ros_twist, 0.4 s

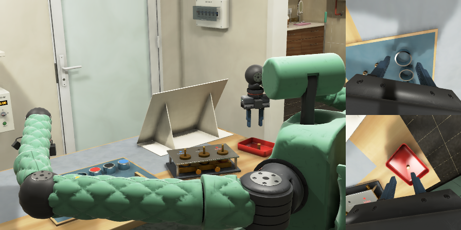R 450 -520 122, 0 0 -100, -71 -71 0, 40. L 913 219 65, 0 0 -100, 73 -68 0, 69. Camera -335 1214 737, 55 -79 -29, -83 -56 -3

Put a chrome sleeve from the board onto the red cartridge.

right_twist: {linear: {x: 0.000, y: 0.000, z: 0.000}, angular: {x: 0.00, y: 0.00, z: 0.00}}
right_gripper: {position: 0.040}
left_twist: {linear: {x: 0.001, y: -0.001, z: -0.025}, angular: {x: 0.00, y: 0.00, z: 0.00}}
left_gripper: {position: 0.069}
